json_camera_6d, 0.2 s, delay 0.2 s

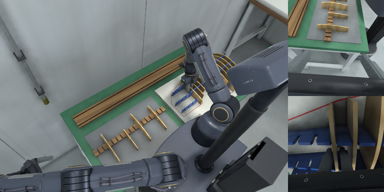R 295 -47 1441, 10 72 69, 79 -48 38, 16. L -375 313 948, 57 -1 82, 61 67 -42, 110. Base. Camera 1191, 5 -56 -83
{"right": {"position": [0.295, -0.047, 1.441], "rotation": [-0.602, -0.507, 0.617, 0.792, -0.478, 0.381], "gripper": 0.016}, "left": {"position": [-0.375, 0.313, 0.948], "rotation": [0.549, -0.739, -0.391, 0.609, 0.674, -0.419], "gripper": 0.110}, "base": [0.000, 0.000, 0.000]}

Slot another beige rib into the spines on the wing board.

{"right": {"position": [0.295, -0.057, 1.426], "rotation": [-0.602, -0.506, 0.618, 0.792, -0.477, 0.381], "gripper": 0.016}, "left": {"position": [-0.375, 0.313, 0.948], "rotation": [0.549, -0.739, -0.390, 0.609, 0.674, -0.419], "gripper": 0.110}, "base": [0.000, 0.000, 0.000]}
